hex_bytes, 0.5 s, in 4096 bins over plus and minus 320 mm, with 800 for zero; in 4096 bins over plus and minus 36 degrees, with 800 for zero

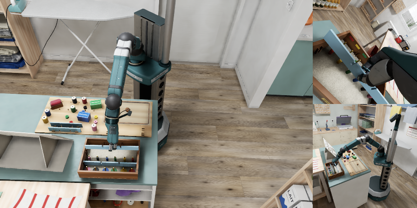R -163 1032 654, -14 99 -2, 8 -1 -100, 0, tips 16 40 124, 21 55 125, 4 54 125. Base. Camera 1133, 4 73 68, 100 -6 0

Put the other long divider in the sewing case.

7E97F282174A7BE7F6FEE800800800800800800800800800800800800
